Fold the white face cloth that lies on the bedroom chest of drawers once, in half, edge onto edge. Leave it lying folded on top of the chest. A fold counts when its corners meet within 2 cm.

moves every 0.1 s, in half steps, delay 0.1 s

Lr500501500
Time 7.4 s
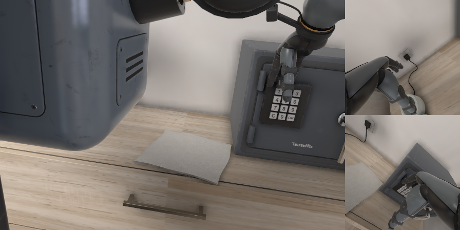C521 R563533391500600500515500599096t517487622i529606624m506607625r482607621e558431298 L452523453500600500483500401096t517513622i529394623m506393625r482393621e364475394

R498508496502502501500t500506502i499494501m500494500r501494500 L519508483501502498500t500495502i499506501m500506500r501506500
R494522487502504504500t500511502i499489501m500488500r501488500 L550522457500506496500t500489502i499511501m500512500r501512500
R491532483502506504500t500511501i499489501m500488500r501488500 L570532444500508496500i499511501m500512500r501512500
R492534486502506504500t500512500i499488500m500488500r501489500 L574536441500510496500t500489500i499512500m500512500r501512500
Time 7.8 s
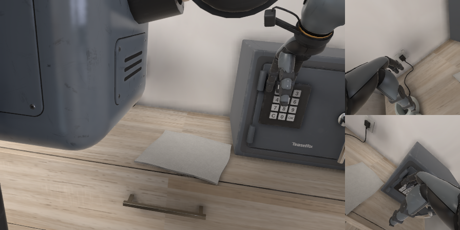C521 R561536389498600501518499598087t517495624i528597625m506599625r483598621e558431298 L458526447502600500481500402087t517506624i528403625m506401625r483402621e366477395

R492536491501506505500t500510500i500495500m500495500r500495500 L573540443500510496500t500490500i500505500m500505500r500505500
R490536494501506505500t500504500i500496500m500495500r500495500e518516508 L570544444499508495500t500495500i500504500m500505500r500505500
R489536496502506504500t500502500m500499500r500496500e520518509 L568550447499508495500t500496500i500503500m500504500r500504500
R490536497502506504500t500507500i500496500m500497500e522520513 L567554449501510494500t500494500i500505500m500503500
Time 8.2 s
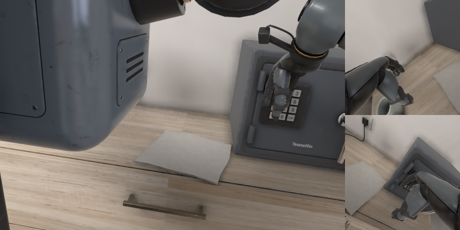C521 R559544387494600502522499598069t517505624i527590625m506591625r484590621e561433301 L475535434506600499474501403069t517496624i527410625m506410625r484410621e374481400

R490534501504506505500t500502500i500498500e525522517 L565560452501510494500t500499500i500502500m500502500
R491536504504506505500t500506500i500497500m500497500r500499500 L560566456499510495500t500495500i500503500m500502500
R490536506502506504500t500513499i499492500m500494500 L554572462499510495500t500501500i500499500m500501500
R489534507502506504500t500498500i500499500m500499500 L551574467501508494500
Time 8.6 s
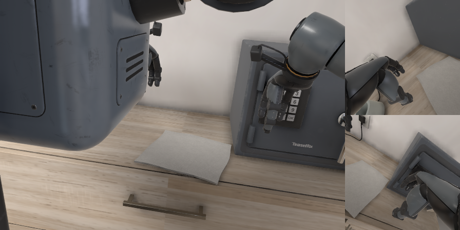C521 R557552388491599505526497596061t517509624i527587625m506588625r484588621e567438304 L489549424510600498467502406062t517492624i527414625m506413625r484413621e385489403

R491528508502504504500i500502500 L542568476501506494500i500499500
R493522508501504503500 L530556480500506496500
R495514504 L516536488
R497504501 L506514497501502498500
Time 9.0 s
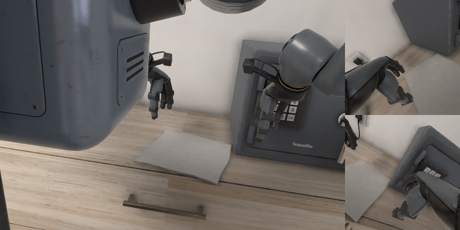C521 R555558390489599506530497595063t517507624i527587625m506587625r484587621e571444308 L498563419513599498462503407063t517493624i527413625m506413625r484413621e393498403

hold
hold
R498500499502500501500
hold
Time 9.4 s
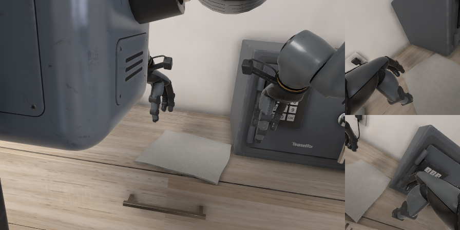C521 R555558390489599507530497595064t517507624i527587625m506587625r484587621e572445308 L498564419513599498462504408063t517493624i527413625m506413625r484413621e394499403

Re508512486
R500500500e510520478
Re510520478 L498500499
Re508518482
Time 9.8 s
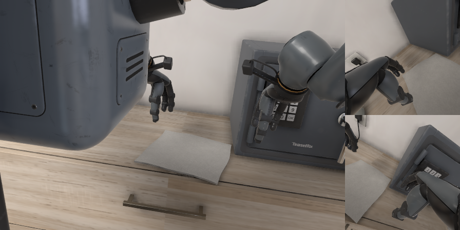C521 R555558390488599507530496595064t517507624i527587625m506587625r484587621e573448305 L498564419513599498462504408063t517493624i527413625m506413625r484413621e394499403

Re507518483
R500502500498500499500e507518483
Re506516485
R498500499e505516487
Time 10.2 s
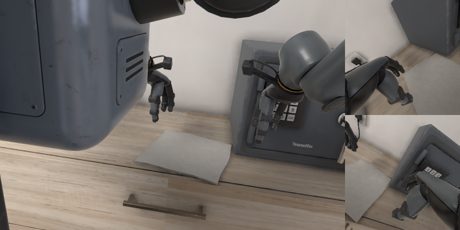C521 R555558390489599507530497595064t517507624i527587625m506587625r484587621e575451301 L498564419513599498462504408063t517493624i527413625m506413625r484413621e393499403

Re505514484
R498500499
Re503512490
Re504516486
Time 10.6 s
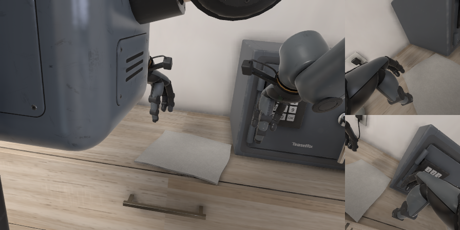C521 R555558390489599507530497595064t517507624i527587625m506587625r484587621e576454298 L498564419513599498462504408063t517493624i527413625m506413625r484413621e393499403

hold
Re501508494
hold
hold
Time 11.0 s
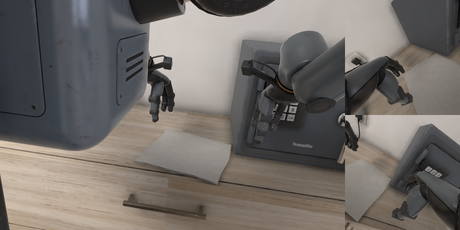C521 R555558390489599507530497595064t517507624i527587625m506587625r484587621e577457296 L498563419513599498462504408063t517493624i527413625m506413625r484413621e393499403

hold
L502536492
L505570487500502500500
L505576487
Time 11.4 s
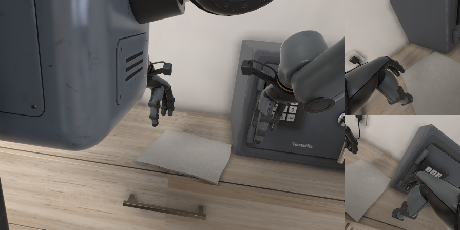C521 R555558390489599507530497595064t517507624i527587625m506587625r484587621e577457296 L498569418513599498462503408063t517493624i527413625m506413625r484413621e394500403

L501566494
L500552496
L499538497500502500500e503526490
L498528499e500520493
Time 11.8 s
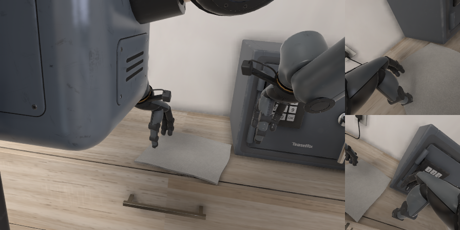C521 R555558390489599507530497595064t517507624i527587625m506587625r484587621e577457296 L499582417513599498461503408063t517493624i527413625m506413625r484413621e397507401

L498522499
L500512500
hold
hold
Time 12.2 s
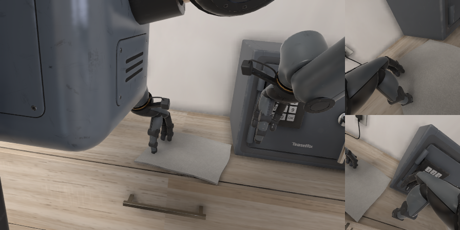C521 R555558390489599507530497595064t517507624i527587625m506587625r484587621e577457296 L499586417513599498460503408064t517493624i527413625m506413625r484413621e397510400

R464512509 L495504501
R431524520 L488504505
R419530527 L479504509
R423530534 L472504512t498501499
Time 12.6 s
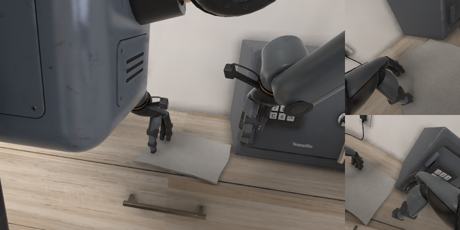C521 R546562392489599507530497595064t517507624i527587625m506587625r484587621e579461301 L497586417513599498460503408063t518493624i527413625m506413625r484413621e396510400

R428530544 L476504509
R438528552 L483504506
R457524554 L489504503
R475518548e500532556 Lt498500500
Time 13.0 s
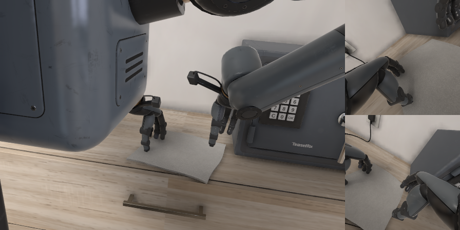C521 R531568402488599507530497595064t517507624i527587625m506587625r484587621e584475317 L493586419513599498460503408064t517494623i527413625m506413625r484413621e392509400

R488510528
R498502508501498498500
Lt498500501
hold
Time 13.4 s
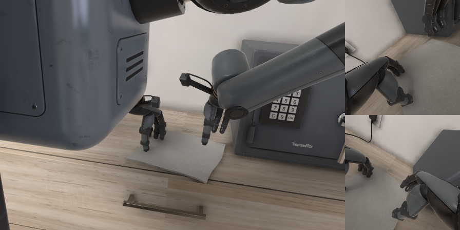C521 R529570407489599507530497595064t517507624i527587625m506587625r484587621e583480324 L493586419513599498460503408064t517494623i527413625m506413625r484413621e392508400

R500504500
R502524497500502500500
R503544490500504500500
R503548490500504500500
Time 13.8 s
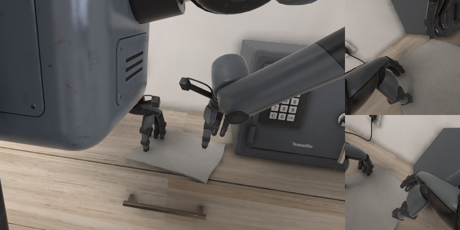C521 R529574406489599507531496595064t517507624i527587625m506587625r484587621e583481325 L493586419513599498460503408064t517493624i527413625m506413625r484413621e392508400

R502542497
R500534500500502500500 Lt500499500i500501500m500501500r500504500
R500526500 Lt500495500i500504500m500502500r501506500
R500522500 Lt501493500
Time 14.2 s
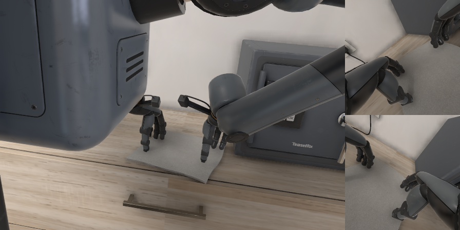C521 R530582405489599507532497595064t517507624i527587625m506587625r484587621e583487327 L493586419513599498460503408063t517493624i527414625m506413625r484415621e392508400

R498520499 Li500504500m500502500
R500512500 Lt500496500m500502500r500502500
Lm500503500r500503500
Lr500503500
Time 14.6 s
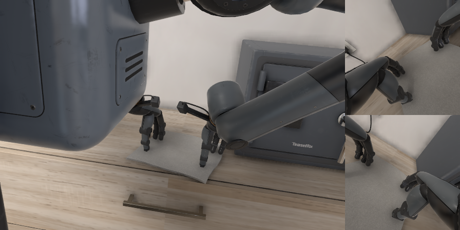C521 R529585405489599507533496594064t517507624i527587625m506587625r484587621e582490327 L493586419513599498460503408057t517490624i527418625m506415625r484419621e392508400

R500504500 Lt500499500r500503500
hold
Rr500496500
R502506501t500508500i500496500m500497500r501494500 L498506503t500499500i500499500r500498500
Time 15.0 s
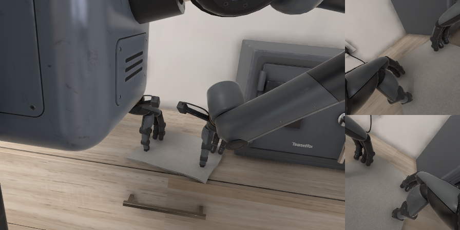C521 R529585405489599507533496594064t517507624i527587625m506587625r484587621e582490328 L493586419513599498460503408056t517490624i527418625m506417625r485422621e392508400

R502508501t501520499i499489500m500494500 L499508502t500496500i500505500m500505500r500505500
Rt502533495i499483499m500490499 L499508502t499490500i499511500m500511500r501511500
Rt502536492i499481497m500487498r500496500 Lt500488500i499512500m500512500r501512500
Rt502530490i498481495m500484497r501491500 Li499512500m500512500r500505500
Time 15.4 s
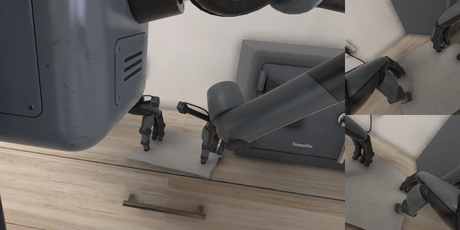C521 R529586405489599507533496595033t518528622i526574624m506581624r484581621e582490328 L493586419513599498460503408047t517488624i526425625m506423625r485429621e392508400

Rt502519493i499483496m500485498r501488500 Lt500489500i499506500m500505500r500503500
Rt501512496i499487497m500487499r501488500 Lt500488500i500505500m500506500r500502500
Ri499489498m500489499r501492500 Lt500495499i500504499m500502499r500504500
Rt501512495i499487497m500490498r501494500 Lt501482495i499513497m500508498r501507500
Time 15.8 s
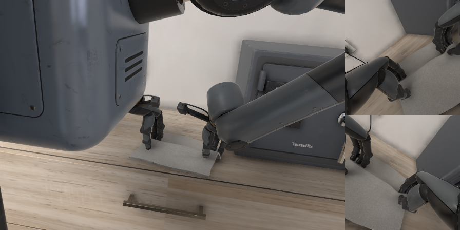C521 R530586406489599508533496594004t519544618i525563622m506568623r486568621e582490328 L493586419513599498460503408029t517479624i525433625m506432625r486434621e392508400

Rt501510496i499488497m500490498r500495500 Lt503470490i498520494m500511497r501508500
Rt500507498i499490497m500491498r500495500
Rt500504499i499492498m500492498r500496500 Lt501485495i499510497r500504500
Rt499500501i500495499m500494499r500497500 Lt501493498i499508498m500503500r500504500
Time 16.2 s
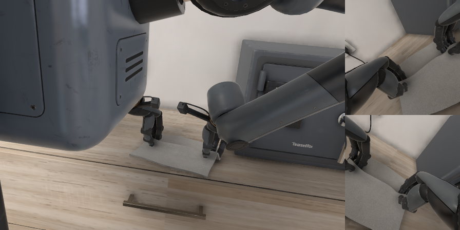C521 R530585406489599508532496594004t519544618i525562623m506566624r486562621e582490327 L493586419513599498460504408004t518462620i524443623m506441623r486442621e392509400

Rt499496502i500497500m500495499r500498500 Lt500498500i500506499m500502500
Rt499498502i500496500m500494499r500498500 Lt500496499i499507498m500503500r500504500
Rt501509497i499490497m500492497 Lt501485494i499513495m500507498r500504499
Rt503522490i499484494m500489496r500498500 Lt503475490i498518493m500509497
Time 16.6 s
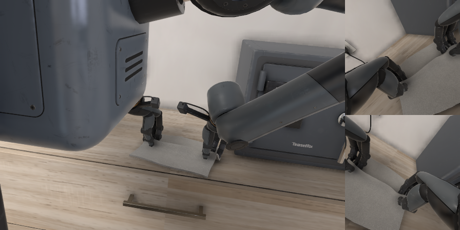C521 R530585406489599508532496594005t518540621i525560624m506564625r486559621e582490328 L493586419513599498460504408004t518464621i524444624m506442623r487445622e392509399

Rt503523489i499484494m500489496 Lt503475489i498519492
Rt503523489 Lm500508497r500502500
Rt503523489m500489496r500498500 Lt503474488i498521491m500510496r500503500
Ri499484494m500488496
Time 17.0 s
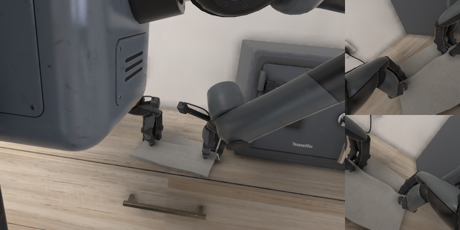C521 R530585406489599508532496595003t518541620i525559624m506563625r486558621e582490328 L493586419514599499460504408002t518462621i524444624m506444624r487448621e392509399

R501506498t503524488i499483493m500488495r500498500 L497504501m500510496r500503500
R501496498 L496494500t503473488i498522491m500510496r500503499
R501482498m500488495r500498500 L496480500t503472487m500510495
R500464500e502472497 L497464501t503471487i498522490m500511495r500503499
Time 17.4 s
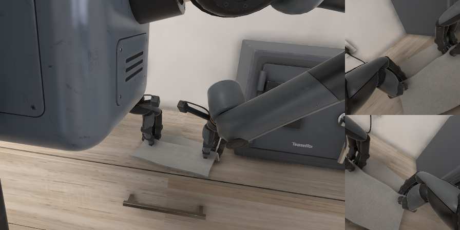C521 R530584405489599507532496595002t518541621i525559624m506561625r487556621e583490327 L493585419513599498460504408002t518463622i524445625m506445624r487450621e392508400

R497452501500500500500t503525488i499482493 L496452500500498500500i498523490m500511495
R494442503500498500500 L491442499500496500500
R489436507500494500500 L487434499500494500500t504470486m500511495
R484436512500490500500i498481492m500488495r500499500 L478434499500490500500t504469485i498524489m500512494
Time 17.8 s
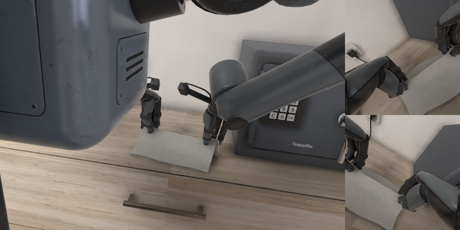C521 R528573406489599507531496595002t518542621i525560624m506561625r487555621e583483325 L491574419513599499462504407001t518464622i524446625m506446625r487451621e389503401

R478438515500488500500t503525487 L471438497500488500500t504468485
R471444518500486500500 L465446496499486502500
R468454519500484500500 L461454496499484502500
R468466519500482500500 L463468497500484500500i498524489
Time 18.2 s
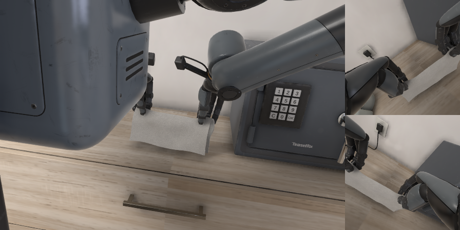C521 R523560409488599507522496598002t518542621i525560624m506560625r487554621e583477324 L485561418513599500472504404001t517464623i524446626m506447625r487451621e384496401

R469480517500484500500 L467480497500484500500
R481490512 L480490498t504467485m500512494
R495496504500498500500
L500500500i498524489
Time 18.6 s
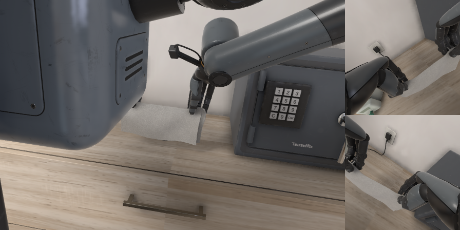C521 R518556412488599505513496599002t519542621i525560624m506560625r487554621e583476327 L479557418514599501480504402001t517465623i524447626m506447625r487451621e379493400

R501500498 Lt504466484m500513494
hold
Li498525488
Lm500513493
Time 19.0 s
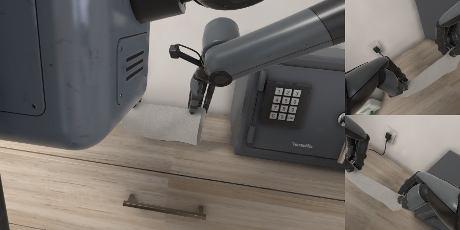C521 R518556412488599505513496599002t519541621i525560624m506560625r487554621e583476327 L479557418513599501480504402001t517465623i524447626m506447626r487451621e379493401

hold
hold
hold
hold
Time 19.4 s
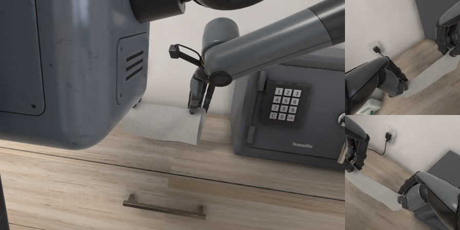C521 R518556412488599505513496599002t519541621i525560624m506560625r487554621e583476327 L479557418513599501480504402001t517465623i524447626m506447626r487451621e379493401

R496518514492498502500 L497516512493498500500e498516496
R495536529485498503500e491510548 L493536528485498503500e496520495
R493548547482500503500 L492550546482500503500
R494554559483500502500 L491556559482502503500
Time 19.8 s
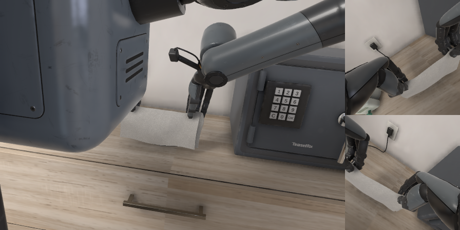C521 R517561416486599498512504599002t519541621i525560624m506560625r487554621e581478333 L478562421512599494481496402001t517465623i524447626m506447626r487451621e379495400

R493558563483500502500t503526487 L492558565483500502500
R497556565486500501500 L493558568486500501500
R498552566487500502500 L496554567487500502500
R499546564489500503500i498480492 L497548565487500502500
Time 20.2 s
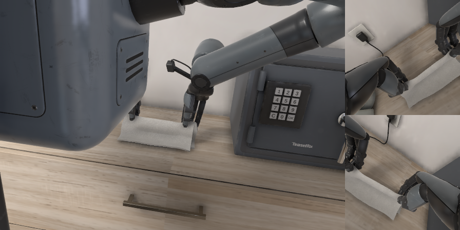C521 R515574430485598485512517598002t519541621i525560624m506560625r487554621e576484349 L477574435510598481481483403001t517465623i524447626m506448626r487451621e381500400

R505536559490500501500e464514553 L500538560490500501500
R508526551493500500500m500488495e468508544 L505528551493500500500
R508516537496500500500t503527486r500499500 L505518540495500501500
R507508525497502501500 L503510527496500500500i498524489
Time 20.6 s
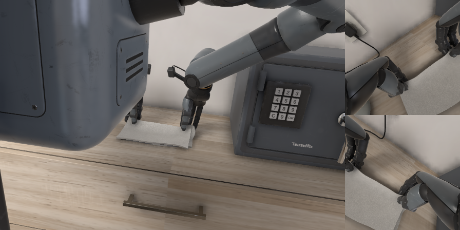C521 R516582442483596477512525596002t519541622i525559624m506560625r487554621e567488361 L477582448509596473481475405001t517465623i524447626m506448626r487451621e389504401

R504502514t501519492i499486495m500492497r500502500 L501502514t503473489i499517493m500507495r500498500
R502498504500500500500t499504498i500496498m500498498r499506500 L500498504t501490497i500502498m500498498r499492500
Rt498492502i500502500m500502500r499508500 Lt500501500i501490500m500491499r499491500
Rt498491502i500503500m500502500r499507500 Lt500504500i501492498m500491499r499492500
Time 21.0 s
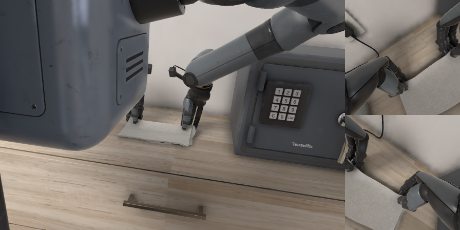C521 R517582445482596476512526596003t518540622i525559624m506560625r487557621e565489363 L478583450510595472481474405003t517465623i524445626m506444625r487447621e392505401

Rt498490502i500503500m500502500 Li501491498m500493499r499492500
R500500500t499495501 Li500495500m500497500
Rt500499500 Li500498500
Lm500501500r500499500
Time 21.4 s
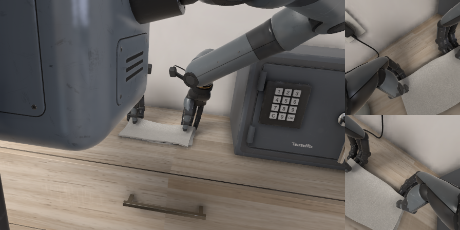C521 R517582445482596476512526596015t516530624i525562624m506562625r486562621e565489363 L478583450509596472481474405016t517469623i525436624m506437624r486438621e392505401

Rt501496500i500505501m500505500r500505500 Lt500506500i500496500m500495500r499494500
R499498502t500494500i501507500m500507500r499507500 L501498503t500507500i501494500m500494500r499493500
R500496507t500496500i500504500m500504500r500505500 L501496505t500505500i500495500m500495500r500495500
R501494510t500493500i501507500m500507500r499507500 L502494508t500507500i501494500m500493500r499494500
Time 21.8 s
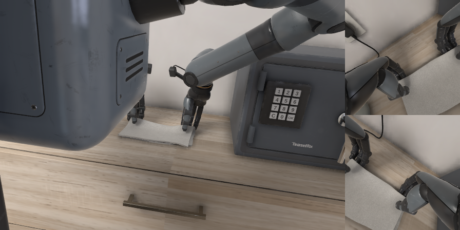C521 R517582445482596476512526596024t517527624i525567625m506567625r486567621e565489363 L478582451510596472481474405025t517474623i525432624m506432624r486432621e392505401

R502490513501500498500t500497500i500503500m500503500r500503500 L502490513502500501500t500504500i500496500m500496500
R502482513505500499500t500492500i501508500m500508500r499507500 L502482513504500500500t500508500i501492500m500492500r499492500
R501468510511500497500t500497500i500502500m500502500r500502500 L501468510510500499500t500503500i500497500m500497500r500497500
R501448505518500497500t500493500i501506500m500507500r499507500 L501448505518500497500t500508500i501493500m500493500r499493500
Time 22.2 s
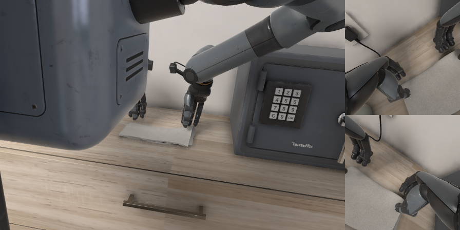C521 R517579448483596479512523597036t517521624i526573625m506573625r485573621e565488364 L478579453509596474481476405038t517480623i526426624m506426625r485425621e393504401

R500428496523500497500t500497500i500502500m500502500r500502500 L500428496523500497500t500504500i500497500m500497500r500497500
R497416482525500496500t500492500i501507500m500507500r499507500e534466457 L497414482525500496500t500508500i501492500m500492500r499492500
R493410468524500495500t500497500i500502500m500502500r500502500 L496408467525500496500t500503500i500497500m500497500r500497500
R491412456521500496500t500493500i501507500m500507500r499507500 L492412454521500496500t500507500i501493500m500493500r499493500
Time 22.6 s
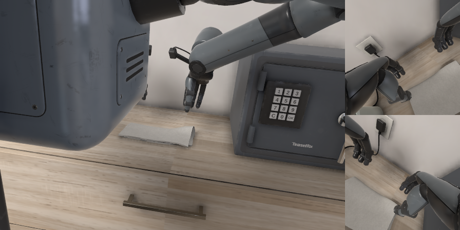C521 R517562446486599496513505599047t517515624i526579625m506579625r485579621e571483357 L478563452512599492481495402051t517487623i527419624m506419625r484419621e386496402

R491426448514500499500t500498500i500502500m500502500r500503500 L492426447513500498500t500503500i500498500m500498500r500498500e465470493
R490448446t500493500i501507500m500507500r499508500 L492446447505500499500t500508500i501493500m500493500r499493500
R492468458500500500500t500492500i501508500m500508500r499508500 L494470459m500494500r499494500
R496488479 L498488480499500502500i500495500
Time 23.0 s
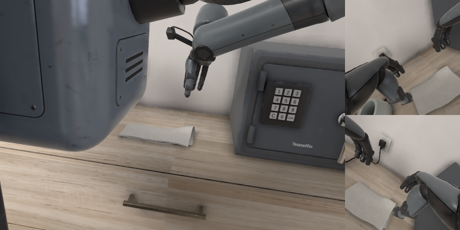C521 R515548435487599506513496599058t516509624i527584625m506584625r484585621e577476345 L476548441514599502481504402063t517493624i527414624m506414625r484414621e377489400

hold
hold
hold
R493538489490498501500
